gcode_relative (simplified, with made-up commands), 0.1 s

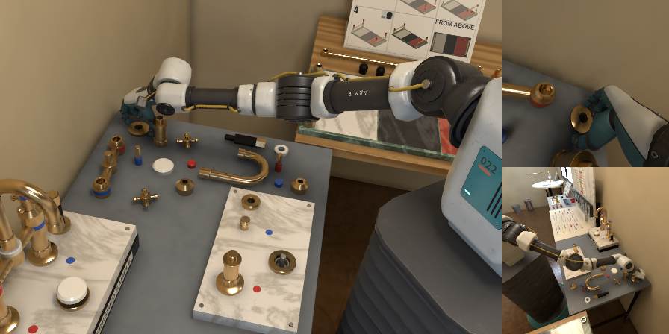R 379 -780 14, 1 -1 -100, 52 -85 1, 43, tips 15 7 124, 15 86 126, 6 44 75, -10 40 67, -22 39 59. Base. Camera 701 304 938, -39 -62 -69, -88 46 8

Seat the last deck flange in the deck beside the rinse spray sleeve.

G91 G1 X0.0 Y0.0 Z0.0 A0.0 B0.0 C0.0 S24.9
M100 (thumb) 0.0 0.9 0.9
